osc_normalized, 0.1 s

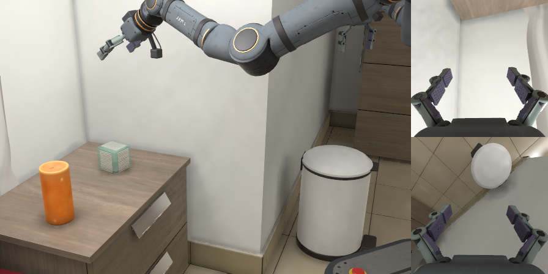R 641 -216 303, 0 0 -100, 0 100 0, 106. L 656 629 365, 64 42 -65, -54 84 0, 106. Camera -691 941 657, 85 -37 -37, -40 -92 0

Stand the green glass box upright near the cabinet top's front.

[-0.001, 0.001, -0.076, 0.000, 0.000, 0.000, -1.00, -0.001, 0.001, -0.075, 0.000, 0.000, 0.000, -1.00]
